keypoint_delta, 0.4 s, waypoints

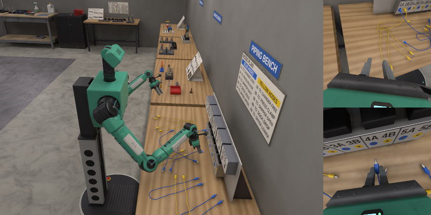R 310 1096 1305, 42 91 -1, -3 0 -100, 14. L 22 967 1955, 55 79 -28, -45 0 -89, 33. Base. Camera 1184, 2 50 87, 100 -3 0

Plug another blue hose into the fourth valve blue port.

R538518499500500486501500513 L499499499 B500500500
